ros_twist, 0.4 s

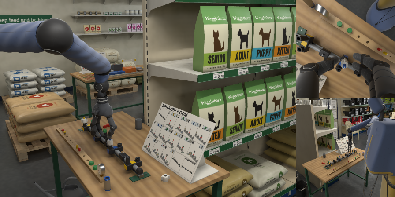R 299 -768 1003, 0 0 -100, 28 96 0, 39, tips 0 -32 177, 15 30 178, -15 30 178. Base. Camera -946 -1317 1584, 93 23 -28, 24 -97 -1

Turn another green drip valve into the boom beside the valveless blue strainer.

twist: {linear: {x: -0.059, y: 0.023, z: -0.017}, angular: {x: -0.01, y: 0.00, z: 0.68}}
gripper: {position: 0.040}
thumb: {thumb_x: 0.000, thumb_y: 0.000, thumb_z: 0.000}
index: {index_x: 0.000, index_y: 0.000, index_z: 0.000}
middle: {middle_x: 0.000, middle_y: 0.000, middle_z: 0.000}
cmd_vel: {linear: {x: 0.000, y: 0.000}, angular: {z: 0.000}}
